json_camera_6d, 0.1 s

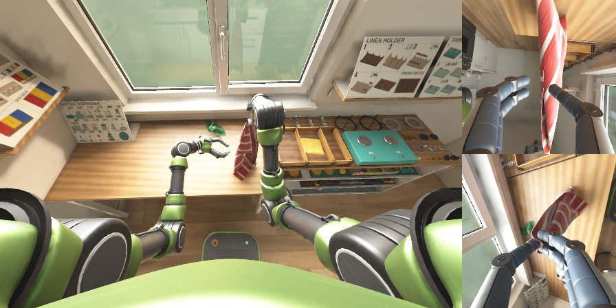R 95 -155 679, -7 12 99, -2 99 -12, 0, tips 0 -5 146, 12 6 147, -12 5 147. L -25 -25 818, 90 22 37, -1 -85 53, 30, tips 0 24 145, 12 -23 147, -12 -23 147. Base. Head 0 58. Camera 1741, 0 -53 -85
{"right": {"position": [0.095, -0.155, 0.679], "rotation": [0.997, 0.027, 0.067, -0.019, 0.993, -0.120], "gripper": 0.000, "thumb": [0.000, -0.005, 0.146], "index": [0.012, 0.006, 0.147], "middle": [-0.012, 0.005, 0.147]}, "left": {"position": [-0.025, -0.025, 0.818], "rotation": [-0.428, 0.481, 0.765, -0.012, -0.849, 0.528], "gripper": 0.030, "thumb": [0.000, 0.024, 0.145], "index": [0.012, -0.023, 0.147], "middle": [-0.012, -0.023, 0.147]}, "base": [0.000, 0.000, 0.000], "head": [-0.001, 1.013]}

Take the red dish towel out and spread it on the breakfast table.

{"right": {"position": [0.095, -0.155, 0.678], "rotation": [0.997, 0.027, 0.067, -0.019, 0.993, -0.120], "gripper": 0.000, "thumb": [0.000, 0.026, 0.125], "index": [0.012, -0.020, 0.133], "middle": [-0.012, -0.020, 0.133]}, "left": {"position": [-0.021, -0.025, 0.818], "rotation": [-0.409, 0.482, 0.775, -0.013, -0.852, 0.523], "gripper": 0.030, "thumb": [0.000, 0.024, 0.146], "index": [0.012, -0.023, 0.147], "middle": [-0.012, -0.023, 0.147]}, "base": [0.000, 0.000, 0.000], "head": [-0.001, 1.013]}
